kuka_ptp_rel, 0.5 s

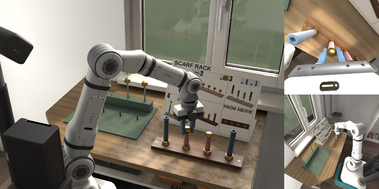R joints 44 14 107 0 58 97, 397 -328 114, 0 0 -100, 63 -78 0, 29. Torso joints 331. Base. Camera -860 -609 1038, 81 31 -51, 35 -94 -1

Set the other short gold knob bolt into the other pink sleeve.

PTP_REL {A1 0.19, A2 0.05, A3 -0.03, A4 0.30, A5 -0.11, A6 42.70}
GRIP(24.0)
